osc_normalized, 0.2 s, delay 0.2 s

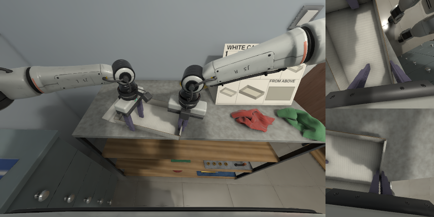R 420 -86 913, 1 0 -100, -29 -96 -1, 6. L 455 124 910, -2 1 -100, -93 37 2, 73. Base. Head 0 49. Camera 147 -1 1353, 66 0 -75, 0 -100 0

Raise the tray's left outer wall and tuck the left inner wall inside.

[0.000, -0.005, -0.019, 0.000, 0.000, 0.000, 0.91, 0.000, 0.000, 0.000, 0.000, 0.000, 0.000, -0.14, 0.000, 0.000, 0.000, 0.000, 0.000]
